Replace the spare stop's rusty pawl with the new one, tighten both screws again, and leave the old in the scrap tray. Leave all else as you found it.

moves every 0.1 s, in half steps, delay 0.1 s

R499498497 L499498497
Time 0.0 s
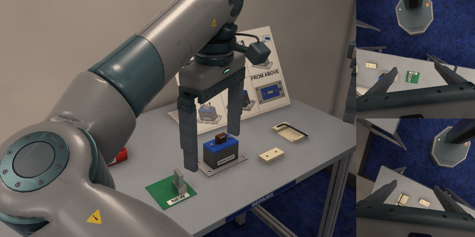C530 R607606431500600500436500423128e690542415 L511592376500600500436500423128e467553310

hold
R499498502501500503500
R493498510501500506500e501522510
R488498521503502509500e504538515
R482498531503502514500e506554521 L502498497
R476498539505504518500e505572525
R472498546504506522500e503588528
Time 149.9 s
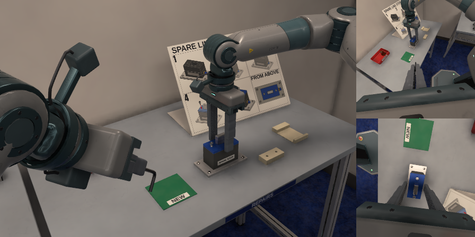C530 R522633440501600500447501585058e605562462 L480580351530571564591500458004e422578248

R499414494500504500500
R494408487501512498500
R494426477506546487500
R492446468509584475500e422442480
R491464456507616464500e400442474
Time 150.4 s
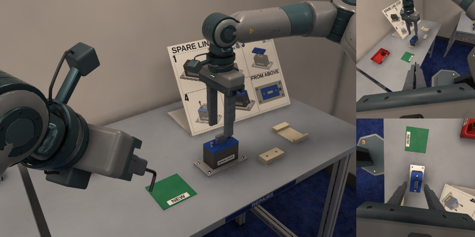C530 R521618438504600501458501591058e600552460 L480580351530571564591500458004e422578248

R489472447503628459500e396450472 L502500504
R488474439497632457500e408460472 L517500535
R485476432489634459500 L536502572
R482476430482634462500 L552506602
R477478430474634466500 L558508615
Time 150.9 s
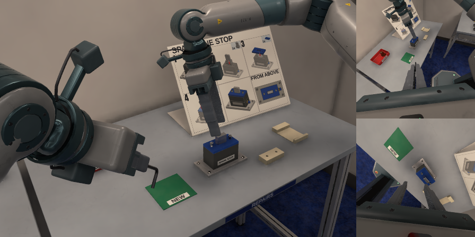C530 R518612428527595485545501589058e583545455 L483580357530571563590500457004e421576259

R473476429468632472500e517508507 L558506618
R467474427464634478500 L558506615
R460472430461634486500 L555514609
R455472434458632494500 L549524600
R453470437461622501500 L542540585
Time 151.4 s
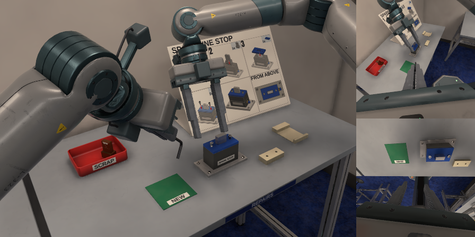C530 R512608414508582444599501516058e594547458 L494583380530572563590500457004e423575286

R455468441465606506500e609516510 L533550570
R459462442475572505500e567498501 L522540543
R467460442485540504500e525484495 L510522521
R477470456
R487484472499504502500
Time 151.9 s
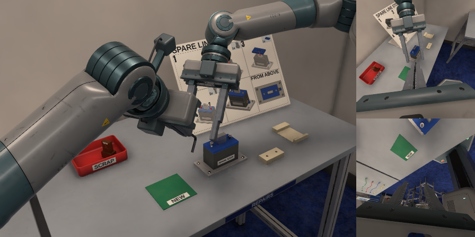C530 R504602403471570435591500459058e607546458 L499590392530571563591500458004e425578295

hold
hold
hold
hold
hold
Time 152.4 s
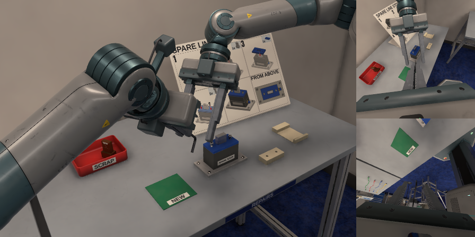C530 R503601401470570435591501458058e606546458 L499590392530571563591500458004e425578295

hold
R501498496 L501498496
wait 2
R501504498
R503510499
L499498497
hold
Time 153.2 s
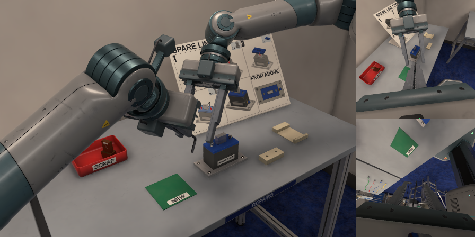C530 R503602401470570435591501458058e606547458 L499590392530571564591500458004e425578295

hold
hold
R502498497500500500460
R501498498500500500460
R501498498500500500460
R501498498500500500474
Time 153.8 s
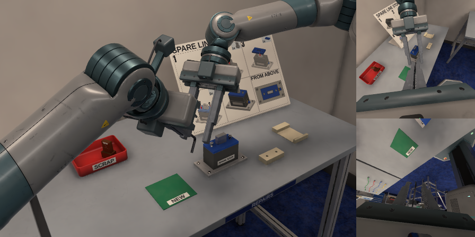C530 R503602401470570435591500458016e607547458 L499590392530571564591500458004e425579295

hold
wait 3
L501500496502500501520
hold
hold
L499498497
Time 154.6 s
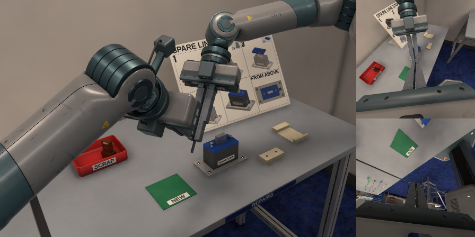C530 R503603401470570435591500458004e607547458 L499590392530571564591500457004e425579294

hold
L501498498
R506512509 L496484485
R518534531 L485460461
R531548547506478499500 L472444433e486468435
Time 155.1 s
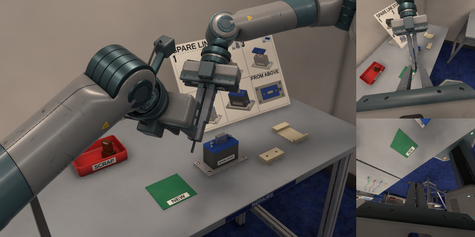C530 R504603402470570435591500458004e608548458 L499589391530571564591501457024e425578293

R542542552514436497500 L462444412
R547528548523396498500 L457460399
R548514547529370500500 L451480393
R549508549529358503500e349480474 L449492389498500499500
R550504555529354507500 L453498387
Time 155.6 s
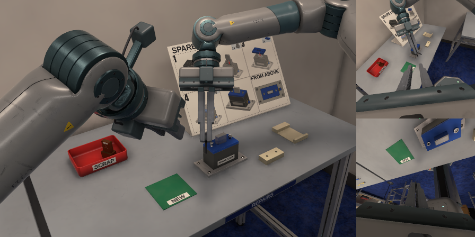C530 R512611412505578437599503511004e590550458 L490581373529571564591501458024e421575272

R547502560527352513500 L456498386
R540502563526352519500e423472471 L456498386
R533502565521352523500e455450470 L464500406
R529502565517354525500e486440474 L477500441
R524500564510354528500e519456489 L492500473
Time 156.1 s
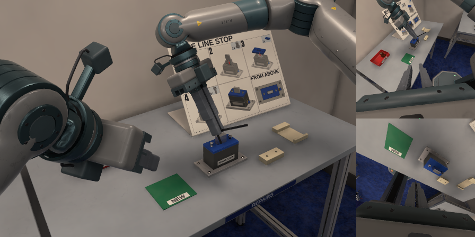C530 R519612424540589479542502591004e577543453 L481581352529571564591500458024e422578248

R521502562502354530500e548488508
R518502560494354530500e572512522
R517502554489354527500e591528529
R517500547484356523500e600540530
R516500542481360521500e605548529
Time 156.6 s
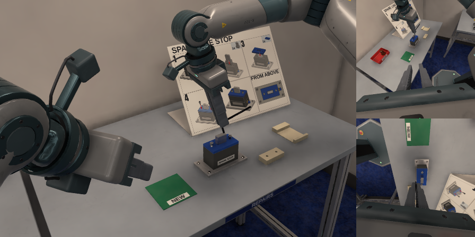C530 R523612435522597514444501583004e591544456 L480581350530571564591500458024e422579247

R516500537477366516500
R517500535476370511500
R518502531475374505500
R517508528477386502500e550546512
R516514523481404499500e533534508
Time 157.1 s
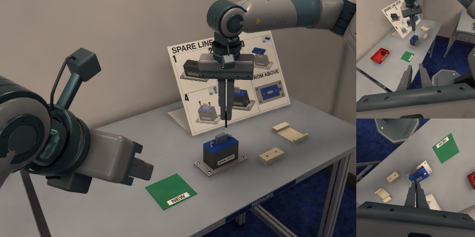C530 R527613442501600508400501505004e609554460 L480581350530571564591500458024e422579247

R512512515488438499500
hold
R502500501498488499500
R501500498500496500500
hold
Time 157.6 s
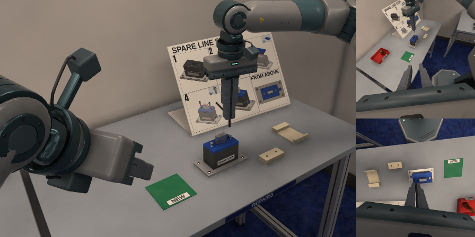C530 R529614445500600501405500470004e612557461 L480581350530571564591500458024e422579247

L501498498
hold
hold
R503498499 L503498499
hold
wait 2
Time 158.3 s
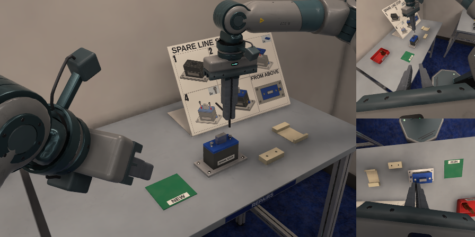C530 R529615445500600501405500470004e612557461 L480581351530571564591500458024e422579247

hold
R503514499 L501498498
R506528499
R506534499
R503528499
R501516498502498501500
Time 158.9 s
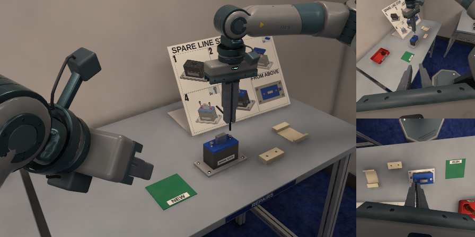C530 R529619445500600501405500470004e613559461 L480581351530571564591500458024e422578247

hold
hold
R501498498500500500500
R501498498
hold
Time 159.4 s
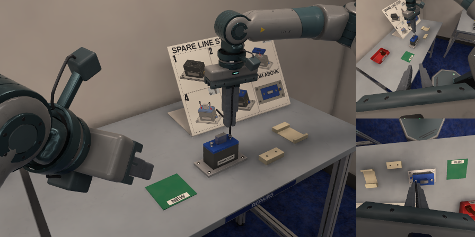C530 R529621445500600501405500469004e613560461 L480581351530571564591500458024e422578247

R501500498
R502502497
R502506497
R501508498
R501508498
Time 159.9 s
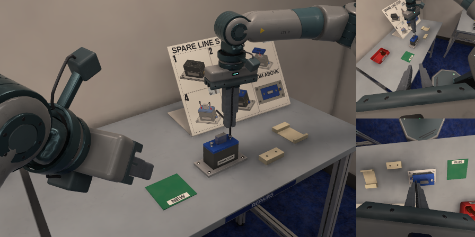C530 R529622445500600501405500469004e613560461 L480581351530571564591500458024e422578247

R501508498
R501508498
hold
hold
hold
R503504499500548500500
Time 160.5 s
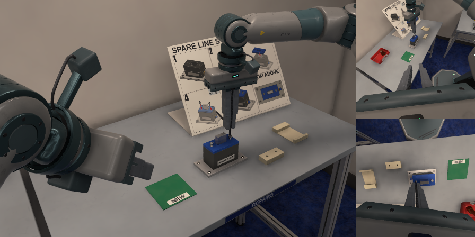C530 R529622445500600501405500469004e613561461 L480581350530571564591500458024e422579247

R506504499500596500500e501492498
R508504498500636500500
R508504498500648500500
R509504497500652500500e502488497
R508504496500654500500e502486497
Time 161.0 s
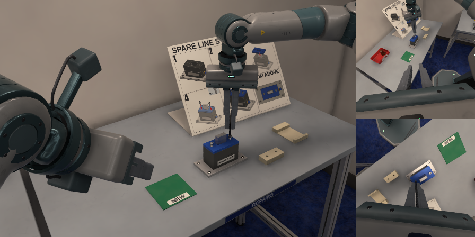C530 R529622445501600501407500538004e613559461 L480581350530571564591500458024e422579247

R506504494500656500500e502484497
R506504494500656500500e499488497
R504504493500654500500e499486497
R503504492500654500500
R503504492500654500500
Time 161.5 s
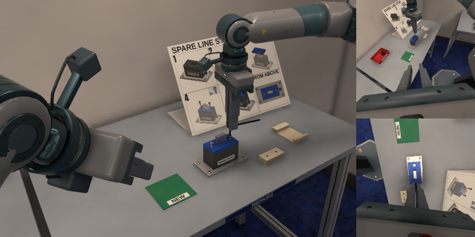C530 R530622445501600500489500599004e614556460 L480581350530571564591500458024e422579248

R501504491500656500500
R500504493500656500500e495486497
R498504492500656500500
R497504493500654500500
R496504495498654499500e491484496
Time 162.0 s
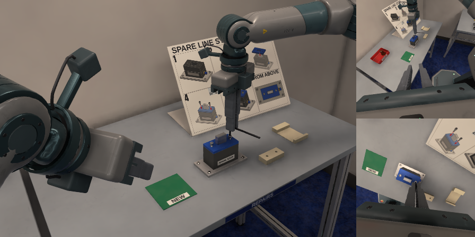C530 R530623445500600499582500557004e614553460 L480581350530571564591500458024e422579248

R497504498498654499500
R496506499498654499500
R496506499500656500500e489482495
R497504501500644500500
R500494500500590500500
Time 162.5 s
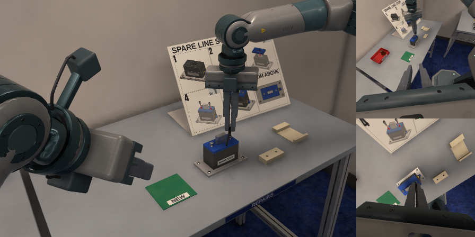C530 R529623444499600499590501456004e613549459 L480581350530571564591500458024e422579248

R503484499498522499500
R506482499498446499500
R507484497500394500500e496506502
R507492497502364501500e498512503
R507496497502352501500e499514504
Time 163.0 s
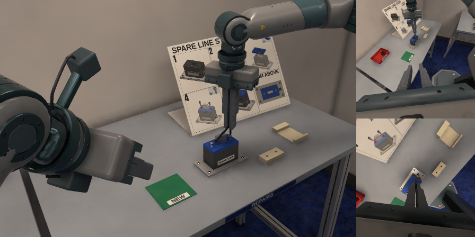C530 R530621445499600498593500463004e613550459 L480581351530571564591500458024e422578247

R507498500500350500500
R507498500500348500500
R508498503500348500500e501518506
R507498504500348500500e499516504
R507498504500348500500e499516504
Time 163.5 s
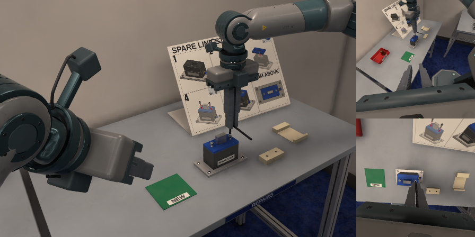C530 R530620445501600499578500563004e614553460 L480581351530571564591500458024e422579247

R504500505500348500500e499516504
R504500505500348500500
R499498504500348500500
R499498504500348500500e495514504
R497498505500348500500
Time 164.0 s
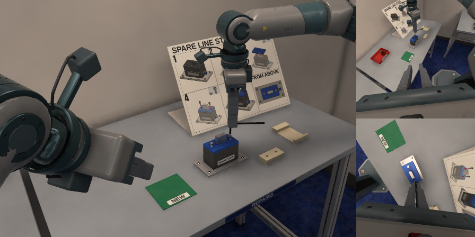C530 R530621445501600500483500599004e614557460 L480581351530571564591500458024e422579247

R498498503500346500500
R496498502500346500500e491512503
R494498501500348500500
R493498500500348500500
R494498498500348500500e491512503
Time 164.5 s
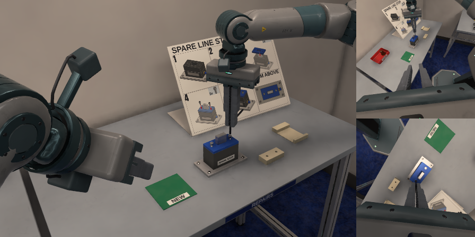C530 R529620445501600501406500533004e613559461 L480581351530571564591500458024e422578247

R495498497500348500500
R496500495500348500500
R497500493500348500500e489510502
R497498493500348500500
R497500493500358500500
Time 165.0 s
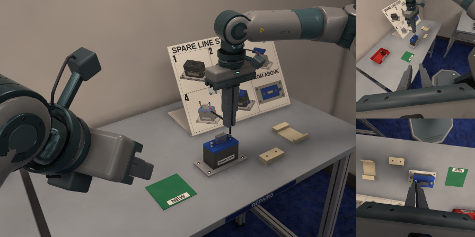C530 R529621445499600501425500434004e612562462 L480581351530571564591500458024e422579247

R498504492500372500500
R499510494502412501500
R502516497502450501500e497508501
R501512498
hold
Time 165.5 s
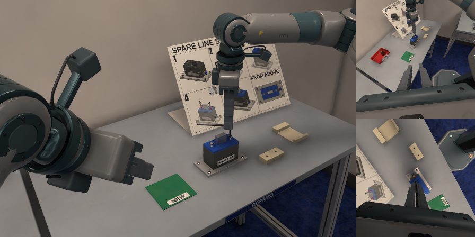C530 R529622445499600501485500401004e612564462 L480581351530571564591500458024e422579247

hold
hold
R502504501498548499500
R503504502498596499500
R505504503498636499500e498492499
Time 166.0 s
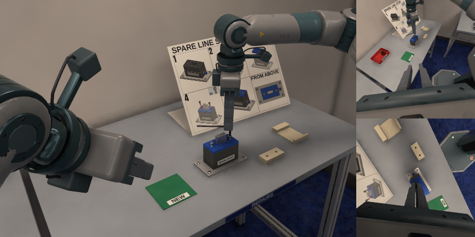C530 R529623445499600501476500403004e612564462 L480581351530571564591500458024e422579248

R507504504500650500500
R508504503500654500500
R508504503500656500500e501492498
R509504501498656499500e499488497
R510504499498656499500e502484497
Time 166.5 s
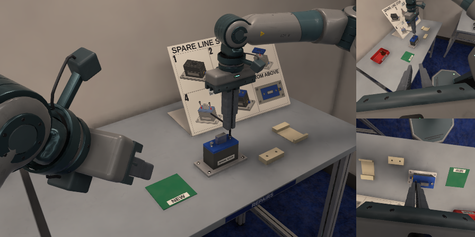C530 R529623445500600501404500470004e613561461 L480581351530571564591500458024e422579247

R508504498500656500500
R509504497500656500500
R508504496500656500500
R509504494500656500500e501492498
R507504493500656500500e499486497
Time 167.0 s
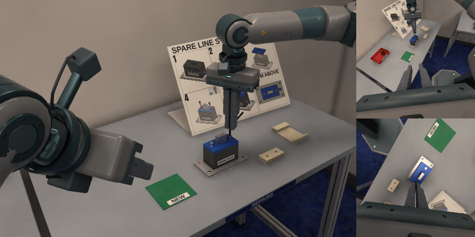C530 R530623445501600501428500570004e614559461 L480581350530571564591500458024e422579247

R506504492500656500500e498484496
R503504492500656500500e497488498
R503504492498656499500e495486497
R501504491498654499500
R500504493500656500500
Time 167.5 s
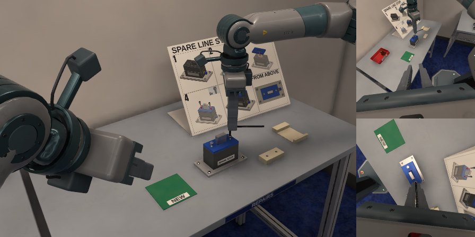C530 R530623445501600499527500596004e614556460 L480581350530571564591500458024e422579247

R498504492500656500500
R497504493500656500500e492486497
R496504495500656500500
R495504497498656499500
R497504498498656499500e489482495
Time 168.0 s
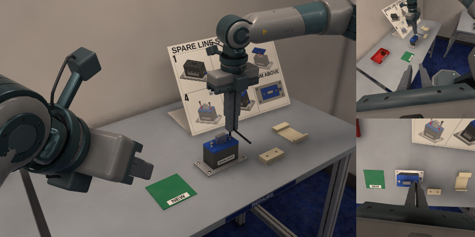C530 R530623444500600499597501523004e613553460 L480581351530571564591500458024e422579247

R496504499498656499500
R497504501500650500500
R498496499500602500500
R501486498500536500500
R504482498500460500500
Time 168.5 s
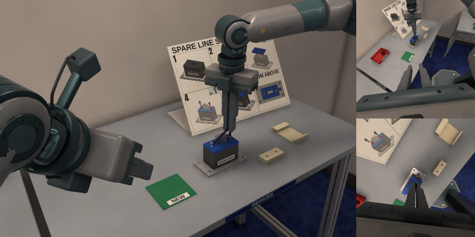C530 R529623444499600499576501435004e613551459 L480581351530571564591500458024e422579247

R507482497500404500500e497502501
R508490496500370500500e496508502
R508496498500354500500e498512503
R507498500500350500500
R509500501500348500500
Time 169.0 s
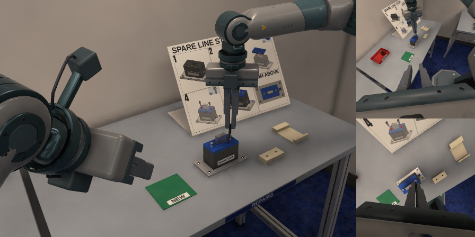C530 R530621444500600499600500499004e613552459 L480581351530571564591500458024e422579247

R508498503500348500500e499516504
R508500503500348500500e499516504
R505498503500348500500e498512503
R504498505500348500500
R501498506500348500500
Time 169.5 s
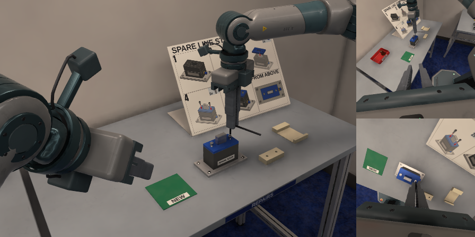C530 R530621445501600499549500587004e614555460 L480581351530571564591500458024e422579247

R501498506500348500500e497518505
R499498504500346500500
R499498504500346500500e498512503
R498500503500348500500
R496500502500348500500
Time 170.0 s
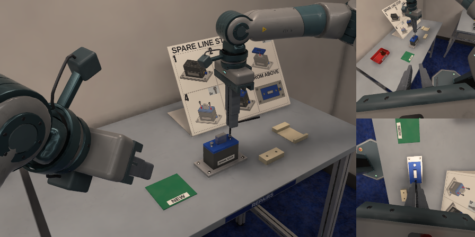C530 R530621445501600501447500585004e614559461 L480581351530571564591500458024e422579247

R494498501500348500500e491512503
R494498501500348500500
R494498498500348500500
R495498497500348500500e489510502
R493498496500348500500
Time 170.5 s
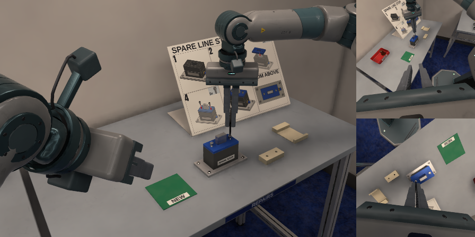C530 R529621445500600501400500496004e613561462 L480581351530571564591500458024e422579247

R496498495500348500500
R497498493500348500500e492508502
R497500493500356500500
R500502493500368500500
R499508494500402500500
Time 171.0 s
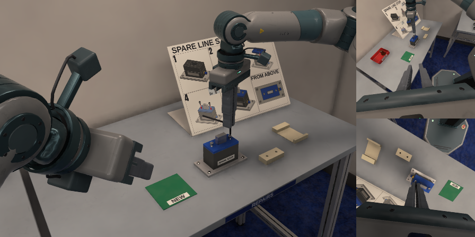C530 R529621445499600500453500412004e611563462 L480581351530571564591500458024e422579247

R501514496502442501500
R501514498
R501510498
hold
hold
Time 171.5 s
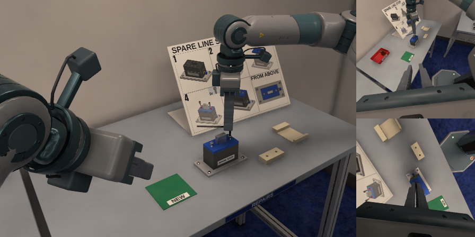C530 R529623445498600501486501401004e611565462 L480581351530571564591500458024e422579247

hold
R503504499498548499500e498492499
R503504502498596499500
R505504503498636499500
R507504504500650500500
